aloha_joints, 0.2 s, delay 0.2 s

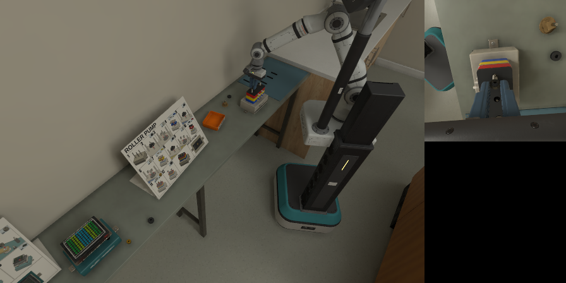R joints -81 27 101 0 52 113, 145 523 1043, 1 0 -100, 53 85 0, 15. Torso joints 556. Base. Camera -1085 603 1947, 65 8 -75, 13 -99 0
[-1.412, 0.470, 1.766, -0.008, 0.904, 1.977, 0.13, 0.556, 0.000, 0.000, 0.000]

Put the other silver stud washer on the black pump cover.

[-1.412, 0.484, 1.780, -0.008, 0.876, 1.977, 0.11, 0.556, 0.000, 0.000, 0.000]
